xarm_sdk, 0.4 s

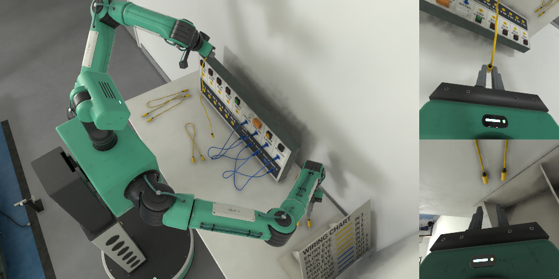R 584 -554 906, -47 -43 -77, 67 -74 0, 30. L 578 82 1384, 64 8 -76, -13 99 -1, 12. Base. Camera -26 -627 2127, 37 43 -82, 77 -64 0
right.set_servo_cartesian([584.0, -554.4, 905.9, -179.7, 39.8, 42.5])
right.set_gripper_position(231)
left.set_servo_cartesian([577.9, 82.1, 1383.7, -179.6, 40.2, -172.5])
left.set_gripper_position(95)
base.move(0.0, 0.0, 0.0)

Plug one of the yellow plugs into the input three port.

right.set_servo_cartesian([583.7, -554.3, 906.0, -179.7, 39.7, 42.5])
left.set_servo_cartesian([517.1, 111.6, 1379.5, -179.9, 40.0, -175.9])
left.set_gripper_position(0)
